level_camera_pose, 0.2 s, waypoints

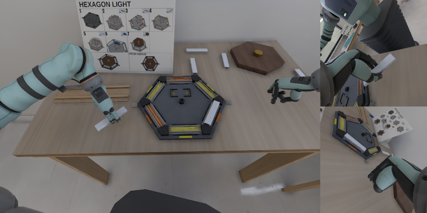R 364 397 304, 1 100 0, -72 1 70, 0, tips 18 37 67, 15 38 104, 5 37 62. L -176 422 266, 4 100 1, -68 2 74, 20, tips 13 -22 105, 18 -54 106, 4 -55 105. Base. Head 12 46. Camera 496, -2 81 59, 100 3 0
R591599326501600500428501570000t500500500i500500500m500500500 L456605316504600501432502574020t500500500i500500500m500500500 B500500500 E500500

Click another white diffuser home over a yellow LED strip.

Rt501501500i500501501m500499500 L466605316504600500442503581005t501491498i500505499m500503499
